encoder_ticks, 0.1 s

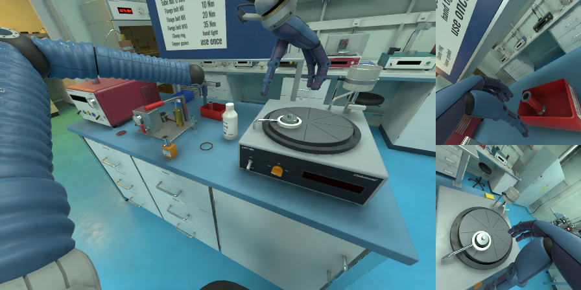R joints 144 10 -103 100 -75 105 -50, 596 100 302, 0 0 -100, 64 -77 0, 116, tips 12 -19 141, 23 117 141, 6 117 143, -11 112 137. L joints -33 125 34 99 50 -54 89, 863 546 131, 32 18 -93, -81 -46 -37, 66, tips 15 -1 143, 23 -82 142, 6 -82 142, -10 -83 137. Torso joints 229. Camera 145 48 434, 69 42 -59, 47 -88 -7
3687,2165,872,3190,1200,3239,1476,116,12,-19,141,23,117,141,6,117,143,-11,112,137,1668,3472,2432,3180,2619,1437,3060,66,15,-1,143,23,-82,142,6,-82,142,-10,-83,137,229

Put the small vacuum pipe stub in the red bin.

3687,2165,872,3189,1199,3239,1475,116,12,-19,141,23,117,141,6,117,143,-11,111,137,1742,3384,2402,3263,2614,1487,2961,66,15,-1,143,23,-82,142,6,-82,142,-10,-83,137,229
